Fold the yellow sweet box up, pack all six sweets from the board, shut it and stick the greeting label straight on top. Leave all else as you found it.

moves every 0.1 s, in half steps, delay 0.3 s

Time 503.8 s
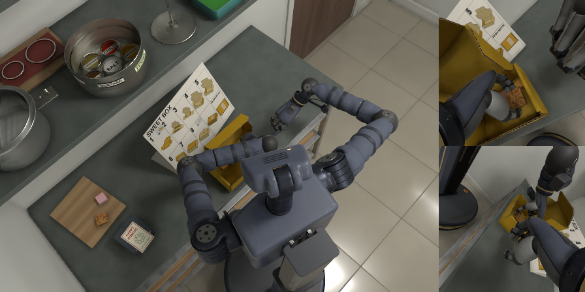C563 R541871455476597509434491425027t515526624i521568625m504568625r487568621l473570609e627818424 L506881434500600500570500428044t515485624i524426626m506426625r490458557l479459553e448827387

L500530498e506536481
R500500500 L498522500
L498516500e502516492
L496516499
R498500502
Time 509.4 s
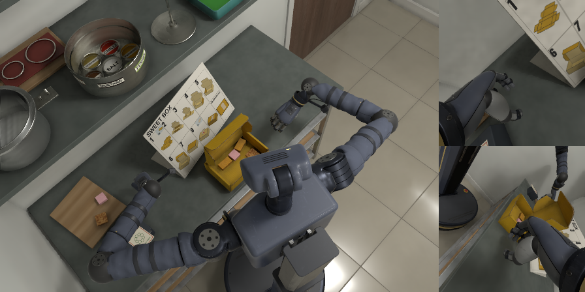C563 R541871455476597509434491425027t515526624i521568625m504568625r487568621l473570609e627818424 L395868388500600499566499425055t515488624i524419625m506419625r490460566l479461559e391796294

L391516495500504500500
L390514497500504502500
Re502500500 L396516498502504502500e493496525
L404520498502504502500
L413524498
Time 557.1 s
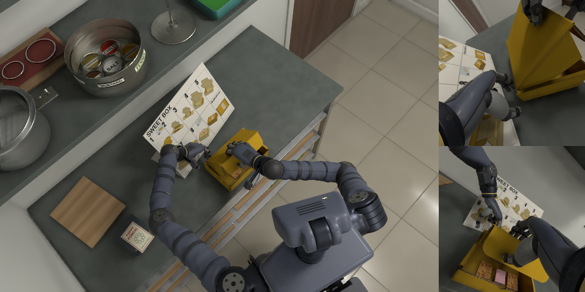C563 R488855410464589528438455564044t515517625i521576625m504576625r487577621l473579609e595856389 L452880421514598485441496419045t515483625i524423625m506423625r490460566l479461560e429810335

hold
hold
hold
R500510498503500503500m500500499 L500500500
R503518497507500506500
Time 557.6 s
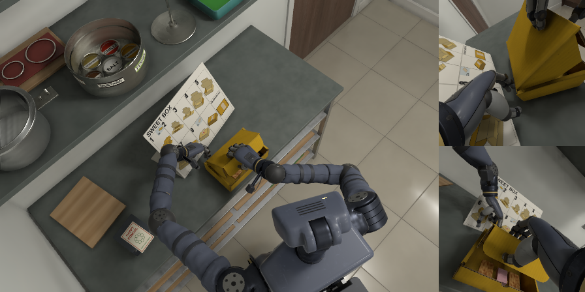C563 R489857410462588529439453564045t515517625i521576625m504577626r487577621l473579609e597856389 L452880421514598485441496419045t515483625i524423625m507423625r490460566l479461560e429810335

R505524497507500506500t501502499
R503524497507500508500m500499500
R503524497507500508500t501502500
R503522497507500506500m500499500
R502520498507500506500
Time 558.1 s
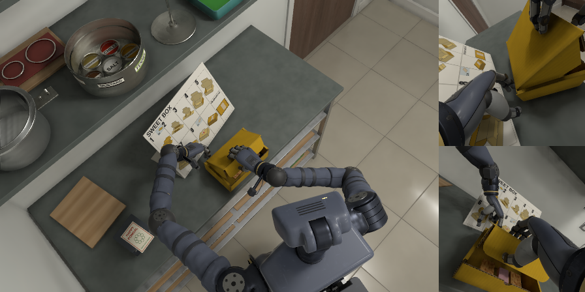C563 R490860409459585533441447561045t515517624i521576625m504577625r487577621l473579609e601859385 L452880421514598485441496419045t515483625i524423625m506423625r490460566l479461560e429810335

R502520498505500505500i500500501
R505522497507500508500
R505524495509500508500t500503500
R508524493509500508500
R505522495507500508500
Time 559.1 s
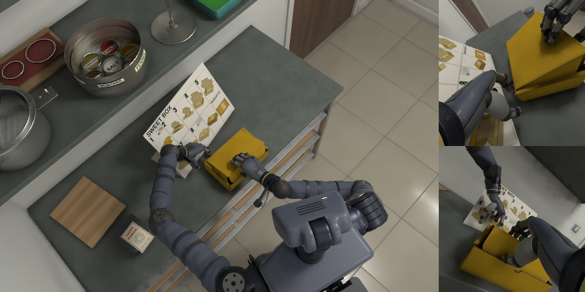C563 R492870406450576542447435554046t515517625i522577626m504577625r487577621l473579609e609864374 L452880421514598485441496419045t515483625i524423625m507423625r490460566l479461560e429810335

Ri500497499m500497500
Rt499504500
R508500491497500495500i500497500
R515498485491500492500t499503500
R515500487490500492500 Li500500499
R508506491490500492500t500498500m500497499
R505510495493500492500t500497500
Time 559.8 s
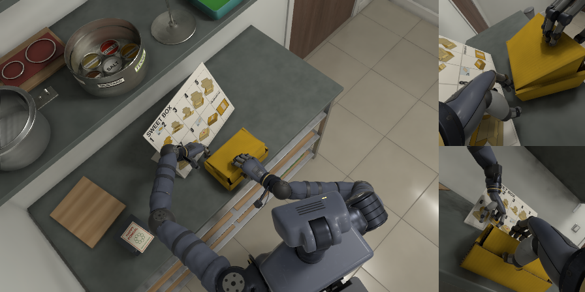C563 R493870405452577541446437555042t515520624i521576625m504577626r487577621l473579609e610864374 L452880421514598485441496419045t515483625i524424626m506423625r490460566l479461560e429810335

R503510497497500495500i500499500m500496499 Li500499500
R503510497498500498500
R503510497
R505512497498500500500e505496503
R503514497
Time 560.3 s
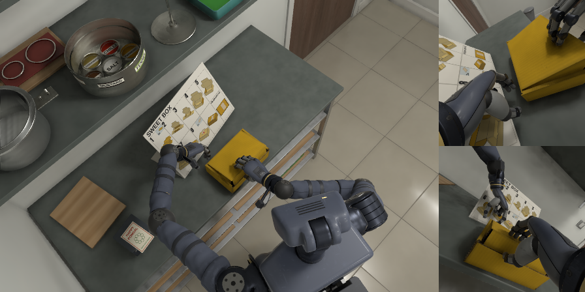C563 R495871403456582536443443559043t514518624i521575625m504577626r487577621l473579609e610863375 L452880421514598485441496419045t515483625i524423625m506423625r490460566l479461560e429810335

R503514497i500501500m500496499
R503514497
R502512498
R502512500
R502512500
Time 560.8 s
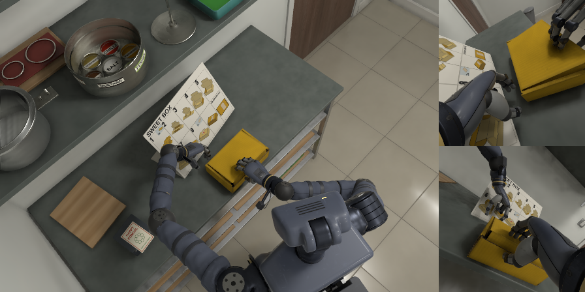C563 R496875402456583536442444559043t514518624i521576625m504576625r487577621l473579609e611863374 L452880421514598485441496419045t515483625i524423625m507423625r490460566l479461560e429810335

R500510500
R500510498
R500510498
R500508500
R500506500
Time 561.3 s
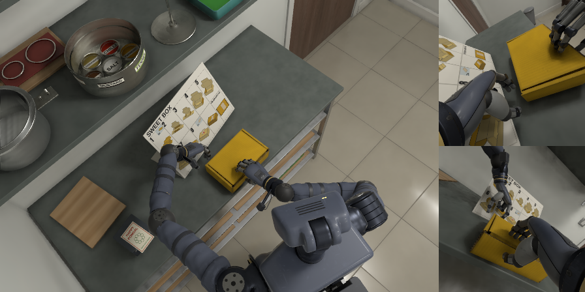C563 R496878402456582536442444559043t514518624i521576625m504575625r487577621l473579609e612864373 L452880421514598485441496419045t515483625i524423625m507423625r490460566l479461560e429810335

R500506500m500499500
hold
R500502500
Rm500499500
hold
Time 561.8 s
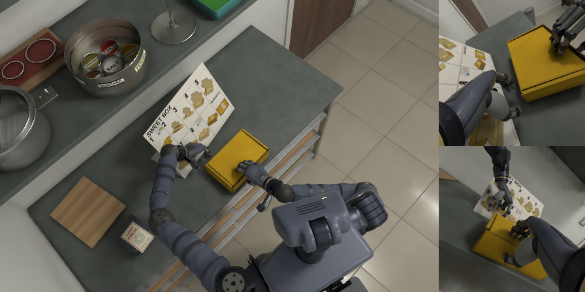C563 R496879402456582536443444559043t514518624i521576625m504575625r487577621l473579609e612864372 L452880421514598485441496419045t515483625i524423625m507423625r490460566l479461560e429810335

R500498500m500500501
R500494500
R500488502m501500500
R500484502m500501500
R500482500
R500484498
R500490500
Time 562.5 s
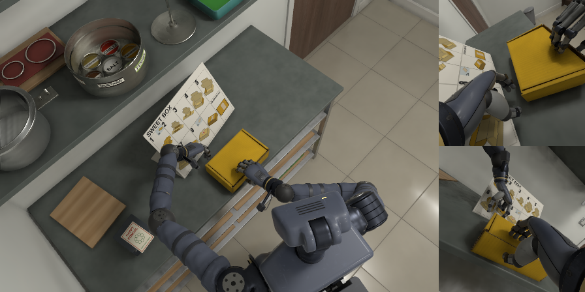C563 R496877402456583536442444559043t514518624i521576625m504575625r487577621l473579609e612864373 L452880421514598485441496419045t515483625i524423625m507423625r490460566l479461560e429810335

R500496500
hold
hold
R502494502500496498500 L496488491503496505500t500495500i500505500m500505500
R503486505499492496500 L490474479506490509500
R505478507499490494500 L483456466509484516500t500499500i500501500m500501500e450438446
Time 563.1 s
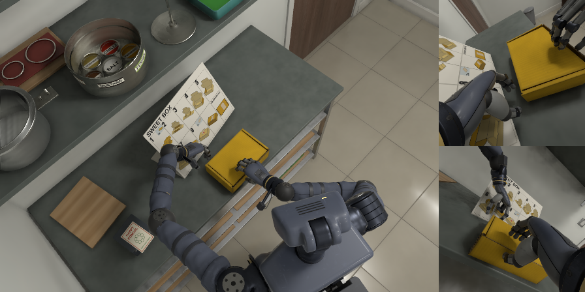C563 R496875402456583536442444560043t514518624i521576625m504576626r487577621l473579609e611864374 L452880421514598485441496419045t515483625i524423625m507423625r490460566l479461560e429810335

R507476508500486492500 L479448455512482519500t501491498i499504499m500504499r500500499l500500499
R510472510498484489500 L480448449513478517500t500499500i499500500m500501500r500500501l500501500
R510472510498484489500 L486456450513476515500t501493499i500504500m500504499r500500499l500500499
R510472510498486491500 L492472449512474509500t500503501i501500501m500499501r500500501l500500501
R510472510498486491500e514452540 L497488448512472501500
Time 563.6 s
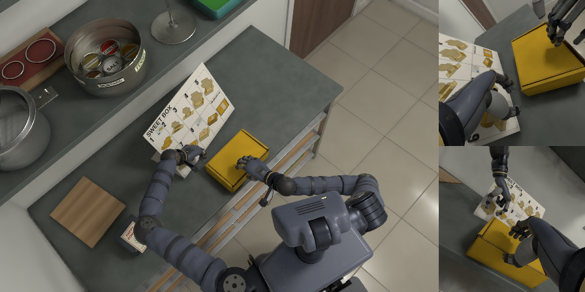C563 R497871404458585531434447554043t514518624i521576625m504576626r487577621l473579609e614857383 L448871413503600494452496412032t515476624i523429625m506429625r490460565l479461559e417795321

R508470512498484491500 L499496447511470496500i500499500e480484442
R508472512498484491500 L499496447511470496500
R505484515498484489500 L500498445513470499500
R501490523500484490500 L499494447513470499500
R500496529500484492500 L497494448513468499500
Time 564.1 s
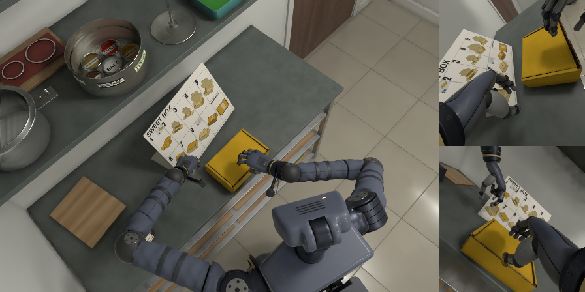C563 R500863406461589524423455545043t514518624i521576625m504576626r487577621l473579609e617845394 L446865400499600506476505403034t515478625i524429626m506428626r490460566l478461560e411786304

R498496528498484491500 L494496450513468499500
R500496529498486491500 L497496448513470499500
R498494528498486491500 L497496448515470499500
R500498527498484491500 L495496448514470501500
R500496527500484492500 L493498445516472501500
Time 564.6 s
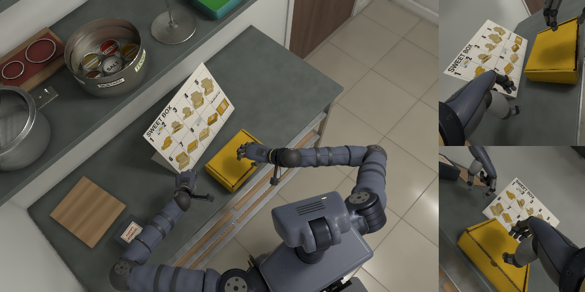C563 R500861413467593518413462533043t514518624i521576625m504576626r487577621l473579609e618835401 L445864386497598517504517402034t515478625i524429625m506428626r490460566l478461560e407796286

R500496529500484490500 L488502442520478504500
R500496529498484489500e490462520 L481504437523482509500
R498496526498486491500 L479506434524482511500
R498496526500486492500 L479508434526482512500
R500496527500484492500 L481508437526482514500
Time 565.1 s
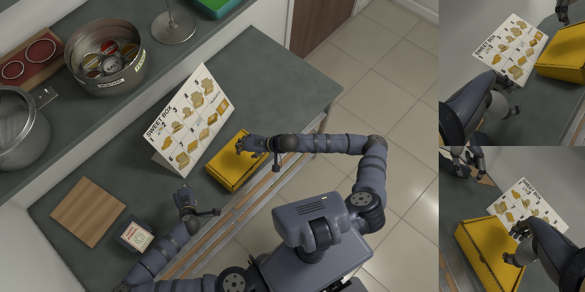C563 R501860420473595512407471520043t514518624i521576625m504576626r487577621l473579609e616826406 L442863371490594532527533410034t515478625i524429625m506428626r490460566l478461560e408802269

R500494527498484491500 L478508438524482513500
R498498528498486491500 L478508438524482511500
R496500528498486489500e477482513 L478508438526482512500
R495502525500484490500 L480508439526484512500
R494502527500484492500 L478510440526486514500
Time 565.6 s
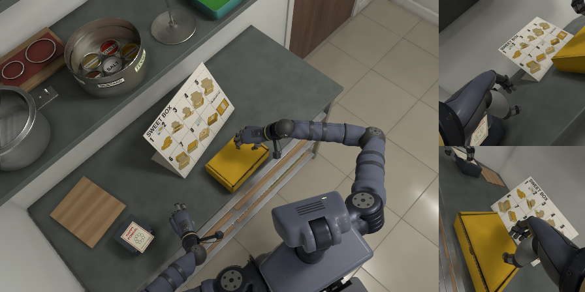C563 R501859427479598507403479507043t514518624i521576625m504576626r487577621l473579609e612820409 L436865355473583549536556426034t515478625i524429625m506428626r490460566l478461560e412804254

R495504525498486491500 L475516444525490516500
R496504528498486491500 L472522447527496518500e500508502
R494502527500484490500 L472526451527500518500
R494502527500484490500 L472526451526500520500
R495504525500484492500 L472526451526500520500e503532507
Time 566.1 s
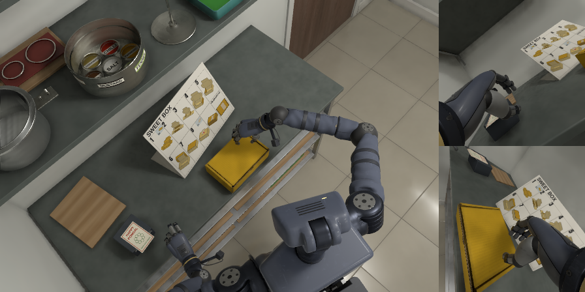C563 R500860434487599504401487494043t514518624i521576625m504576626r487577621l473579609e604818412 L429867339457565563536576447034t515478625i524429625m506428626r490460566l478461560e414806250

R497504526498486491500 L469524454527500518500
R497504526498486489500 L458526467525500518500
R495502525500486492500 L448526483523500517500
R496504520499488494500 L447524499518500512500e505534515
R497502516499490494500 L456518505513498507500
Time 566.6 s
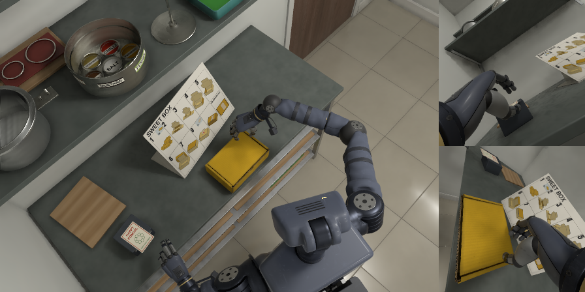C563 R499861441495600501402495479043t514518624i521576625m504576626r487577621l473579609e594816414 L420873327449538577522592468034t515478625i524429625m506428626r490460566l478461560e414814253

L477508503505498503500
L493500503
hold
hold
L493500503t500494500i500504500m500505500
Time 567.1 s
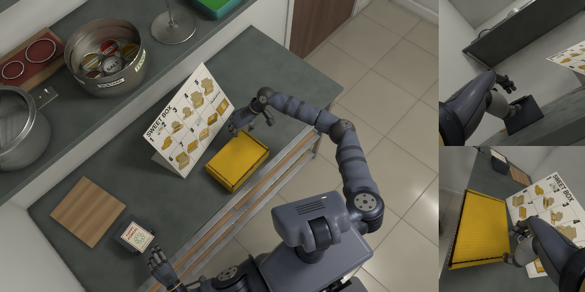C563 R498862445500600500404500471043t514518624i521576625m504576626r487577621l473579609e587815414 L410877326446524581514597480034t515478625i524429625m506428626r490460566l478461560e415819256

L484502507t500493500i500505500m500506500
L477502513i500505500m500506500
L472504517t500496499i500502500m500503499r500500499l501500499
L472502517t501490497i500505499m500505498r500500498l501500498
L476500515t500501500i500501500m500501500r500500499l501500500
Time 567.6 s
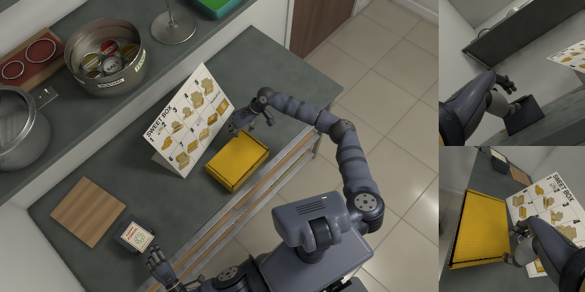C563 R498862445500600500404500471043t514518624i521576625m504576626r487577621l473579609e588815414 L408877328446524581514597480025t515472625i524433625m506433626r490460566l478461560e415819257

L479500512r500500501l500500501
L481500510t499505501r500500501l500500501
L486500509m500499500
L491500506
hold
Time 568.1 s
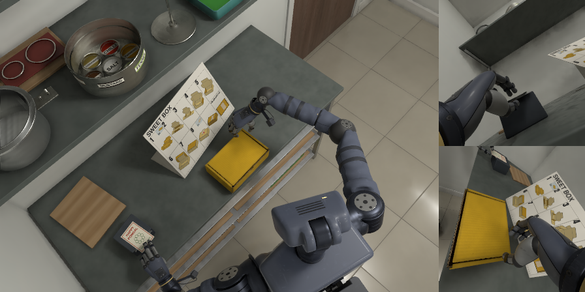C563 R498862445500600500404500471043t514518624i521576625m504576626r487577621l473579609e588815414 L401877332446524581514597480020t515470624i524435625m506436625r490460566l479461560e414819258

hold
hold
Lt500495500i500505500m500505500
hold
Li500505500m500505500
Lt500496500i500505500m500505500
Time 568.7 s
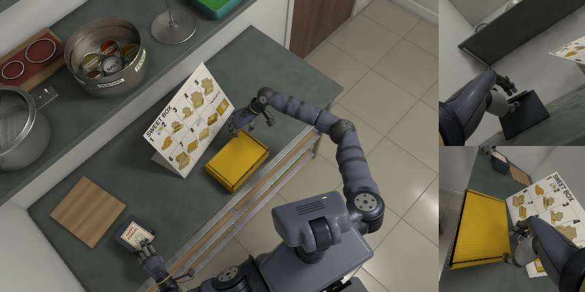C563 R498862445500600500404500471043t514518624i521576625m504576626r487577621l473579609e588815414 L399877333446525581514597480019t515470624i524436625m507436625r490460566l479461560e414819258

Lt500496500i500505500m500505500
Lt500496500i500506500m500505500
Lt500496500i500506500m500506500
Lt500496500i500505500m500501500
Lt500496500i500500499
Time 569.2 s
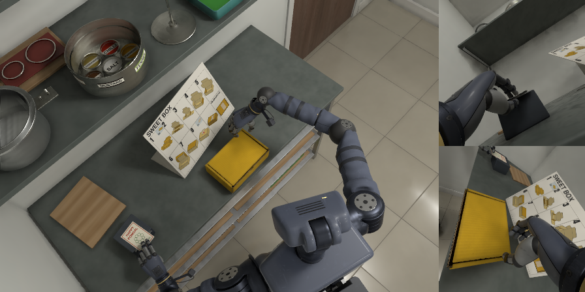C563 R498862445500600500404500471043t514518624i521576625m504576626r487577621l473579609e588815414 L399877333446525581514597480004t515463624i524445626m507445626r490460566l479461560e414819258

L500502502t500498500i499503499m500503499
Lt500496498i499506498m499505498r500500499l500500499
Lt501492497i498509498m499507497r500500497l500500497
Lt501491496m499507497l501500497
L500502500r500500497
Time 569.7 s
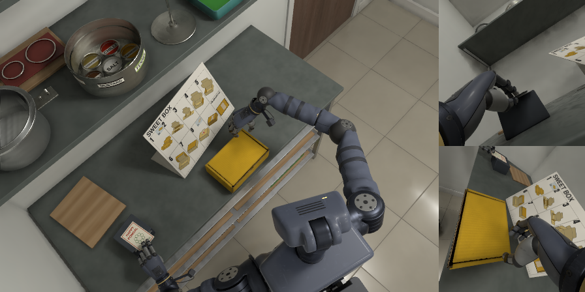C563 R498862445500600500404500471043t514518624i521576625m504576626r487577621l473579609e588815414 L399877333446524581514597480000t515461624i524447626m506447626r490460566l479461559e414819258

L502502498t501490497r500500497l501499497
L507502495t501490497i498506498m500505498r500500497
L509500494r500500497l500500498
L514498491r500500497l500500498
L519496488l500500498
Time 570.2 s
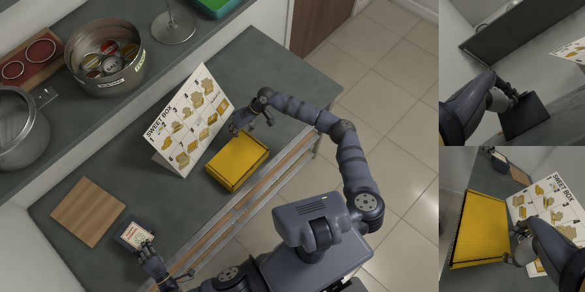C563 R498862445500600500404500471043t514518624i521576625m504576626r487577621l473579609e588815414 L399877333446524581514597480000t515460624i524448626m506448626r490460561l479460555e414819258

L524492485r500499498l500499498
L525488481
L519486486
L517486489t502491497i499504498r499499499l500499499
L514486491
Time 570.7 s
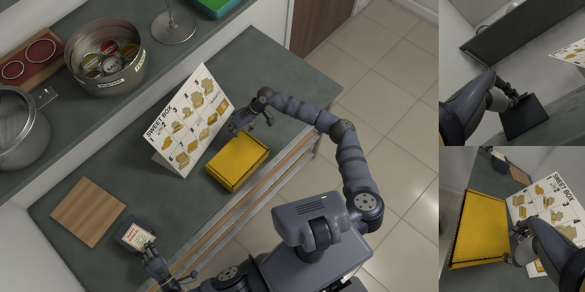C563 R498862445500600500404500471043t514518624i521576625m504576626r487577621l473579609e588815414 L403875330446525580514597480000t515460624i523450626m507448626r491459558l479459552e414818256

L514484491
L512488492i500502499r500499499
hold
hold
hold
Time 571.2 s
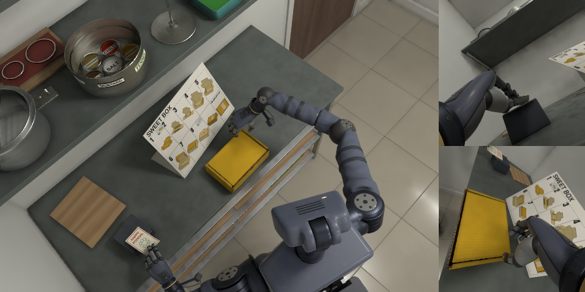C563 R498862445500600500404500471043t514518624i521576625m504576626r487577621l473579609e588815414 L407872327446525580514597480000t514461624i523451625m507448626r490458557l478458551e414815253

hold
L504488499502500500500
L508474500502502498500
L513460499505502497500
L518452500505502497500
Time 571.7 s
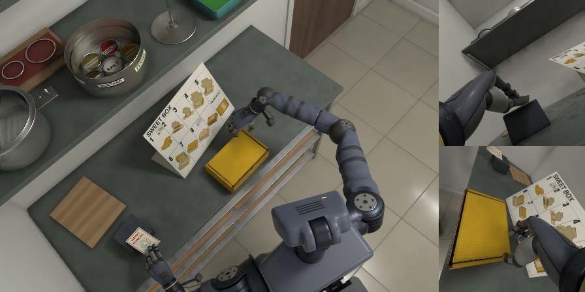C563 R498862445500600500404500471043t514518624i521576625m504576626r487577621l473579609e588815414 L408871327446524581514597480000t514461624i523451625m507448626r490458556l478458551e414815253

L522448505507504497500i500500499m499505497r500499500
L528450514507504495500
L541460527507504495500
L553468540505504495500
L557472547505504497500
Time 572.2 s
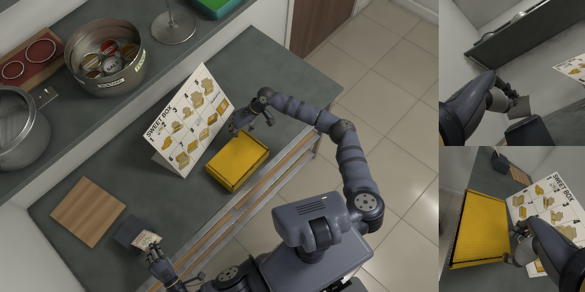C563 R498862445500600500404500471043t514518624i521576625m504576626r487577621l473579609e588815414 L413858328449522583517597484000t514461624i523451625m506448625r490457556l478458551e415808248

L557472547507504497500
L559474547507504495500
L559474549507504495500
L559484551505504497500e496544548
L558496553505502497500
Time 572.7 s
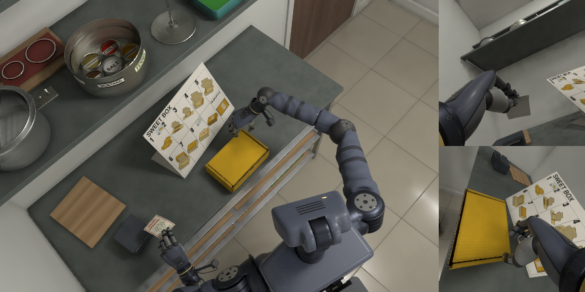C563 R498862445500600500404500471043t514518624i521576625m504576626r487577621l473579609e588815414 L428850340452520586520597489000t514461624i523451625m506448625r490457556l478458551e414813253

L558500555505502497500
L556500555505504497500
L556500555
L556500555502502498500
L557500557503502497500
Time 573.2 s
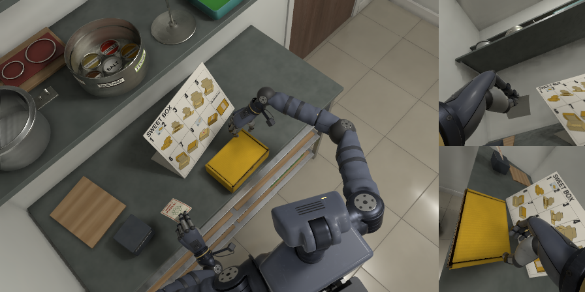C563 R498862445500600500404500471043t514518624i521576625m504576626r487577621l473579609e588815414 L444848355455517588523597493000t514461624i523451625m506448625r490457556l478458551e415827268

L557500557505504497500e531554556
L558500555
L558500555503502497500
L560500556505502497500t503489496
L560500556505502497500e547548547
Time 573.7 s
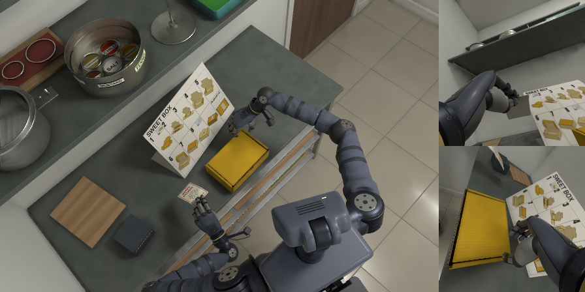C563 R498862445500600500404500471043t514518624i521576625m504576626r487577621l473579609e588815414 L459848370457515589525597495000t514461624i523451625m506448625r490457556l478458551e422842284

L556502553502502498500
L553504550502502498500
L548502551
L546504551500502498500
L546504551
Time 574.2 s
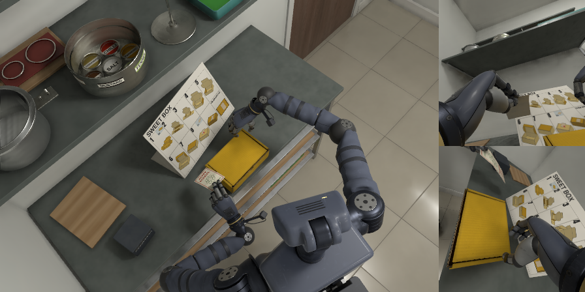C563 R498862445500600500404500471043t514518624i521576625m504576626r487577621l473579609e588815414 L475849384458513590527596498000t515461624i523451625m506448625r490457556l478458551e434854298

L547504549500502498500e543514550
L545504548
L544504550502502500500
L546506551
L545504548
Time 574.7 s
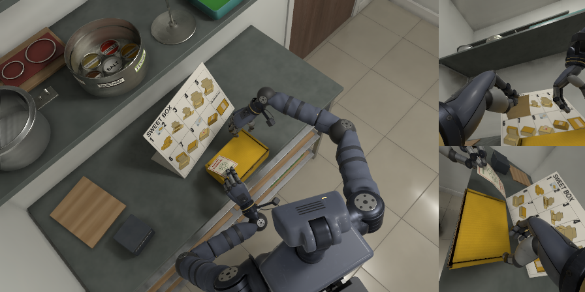C563 R498862445500600500404500471043t514518624i521576625m504576626r487577621l473579609e588815414 L487850398459513590529596499000t515461624i523451625m506448625r490457556l478458551e446858311

L537502539500500498500e538500535
L525502528
L514502513
hold
hold
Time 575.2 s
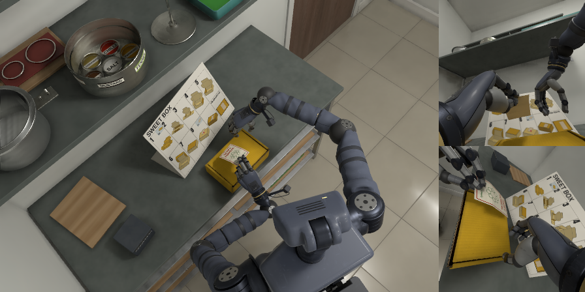C563 R498862445500600500404500471043t514518624i521576625m504576626r487577621l473579609e588815414 L498851410460512591529596500000t515461624i523451625m506448625r490457556l478458551e458860321

L498500500500502500500
L500500500
L500500500
L499506504
L498514508500502500500
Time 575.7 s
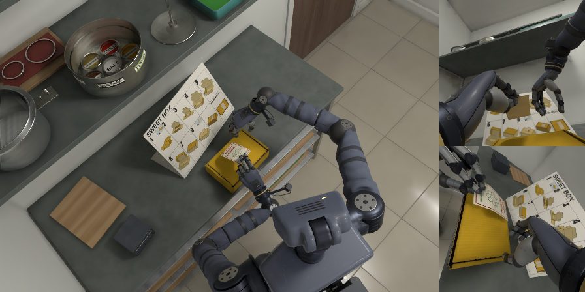C563 R498862445500600500404500471043t514518624i521576625m504576626r487577621l473579609e588815414 L498851410460512591529596500000t515461624i523451625m506448625r490457556l478458551e458860321

L496524511498504502500
L495532515497506503500
L499532516498506502500
L503526517498506502500
L506522520
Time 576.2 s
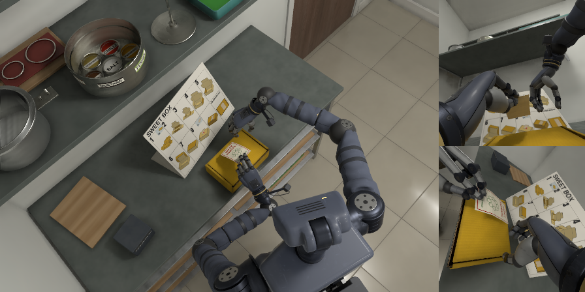C563 R498862445500600500404500471043t514518624i521576625m504576626r487577621l473579609e588815414 L497857413463513592527596498000t515461624i523451625m506448625r490457556l478458551e459860321

L508520520498502502500
L510514519
L513508515500502500500
L510504510
L509502508
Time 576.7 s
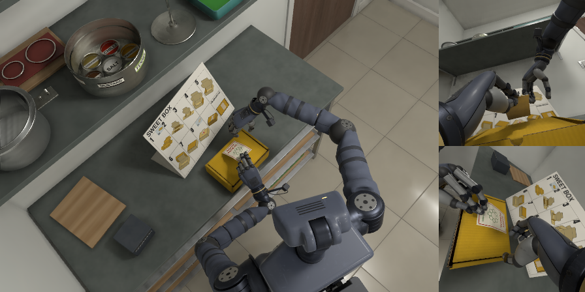C563 R498862445500600500404500471043t514518624i521576625m504576626r487577621l473579609e588815414 L499862418465514593526596496000t515461624i523451625m506448625r490457556l478458551e462860323

hold
hold
hold
hold
R497500497500498500500t501504500i500496500m500495500r500496500l500495500 L500504500t502489496i500499500
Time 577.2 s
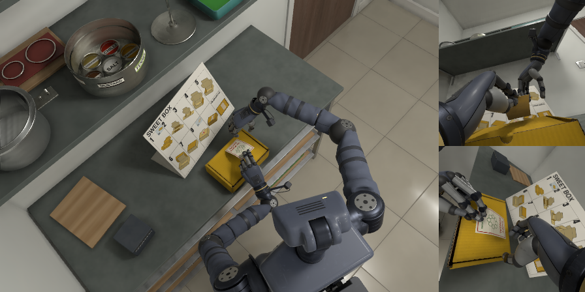C563 R498862445500600500404500471043t514518624i521576625m504576626r487577621l473579609e588815414 L501862420466513593527596496000t515461624i523451625m506449625r490457556l478458551e464860324

R493502494500494500500t501505500i500495500r500495500 L500508500498500502500
R488502489500490500500i500495500m500494500r500495500l500495500 L502510500
R487504485500488500500t500504500i500495500m500495500r500495500l500495500 L500510500
R485504483500486500500t500503500i500496500r500496500 L502510498
R485504485500486500500t500501500i499500500m500499500 L503512497498500498500e503500503
R483502484500488500500t500507499i500496499m500497499 L505512497497500495500
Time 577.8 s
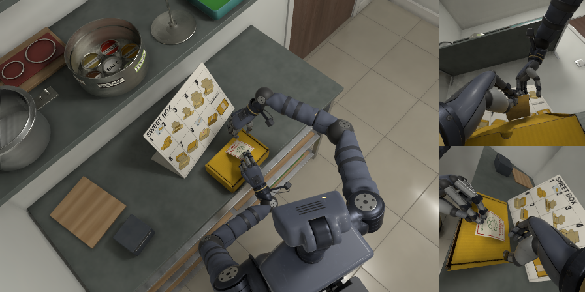C563 R496862443500600500406500465032t515523624i521570625m504569626r487571621l473572609e585816414 L501864420466514593526596495000t515460624i523450625m506449625r490457556l478458551e465861324

R483504484500488500500t500502500i500499500m500499500 L505510497497500495500
R485508485500486500500t500505499i500497499m500498499 L505510495497500495500
R485510483500486500500t500498500i500501500m500501500 L505510495495500495500
R483512482500486500500 L503510497495500495500
R483514482500488500500t500498501 L502512498495500497500
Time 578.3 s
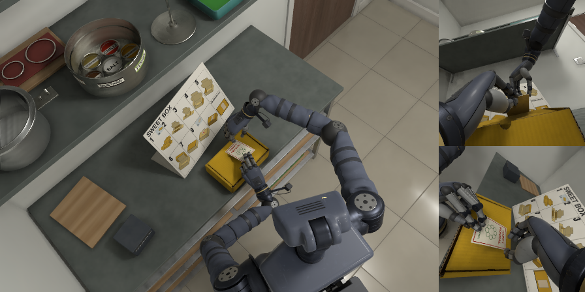C563 R491864438500600500412500452023t515528624i521566625m504566625r487568621l473570609e579816413 L503868419467518593530595492000t515460624i523450625m506449625r490457556l478458551e466861323

R483516484500488500500e480500496 L502510498497500497500
R486518487500490500500 L500508498497500495500
R490516490500494500500 L500508498497500495500
R495516493 L500506500497500497500
R498510498
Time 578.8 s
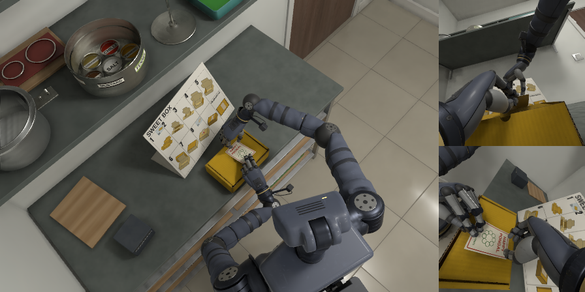C563 R487868435500600500417500444026t515526624i521567625m504567625r487568621l473570609e574817412 L503871418467522592533594489000t515460624i523450625m506449625r490457556l478458551e467862322

L500500500
hold
hold
R500508498
R500516498
R500520500
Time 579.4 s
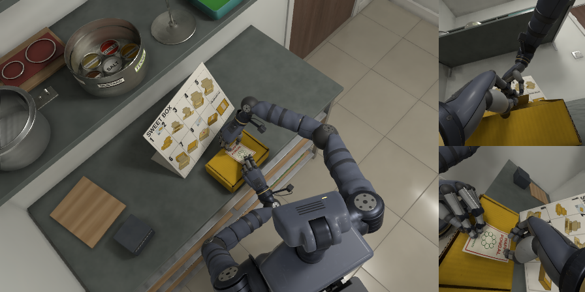C563 R487870434500600500418500443026t515526625i521567625m504567625r487568621l473570609e573819412 L503871418468524591534593487000t515460624i523450625m506449625r490457556l478458551e467863322

R500516500
R500512500
R500508500
R500508500
R500508500
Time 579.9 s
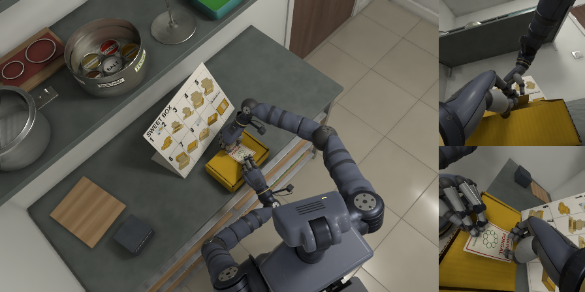C563 R487874434500600500418500443026t515526625i521567625m504567625r487568621l473570609e572820411 L503871418468524591534593487000t515460624i523450625m506449625r490457556l478458551e467863322

hold
R500510500t499500500
hold
Rm500501501
hold
hold
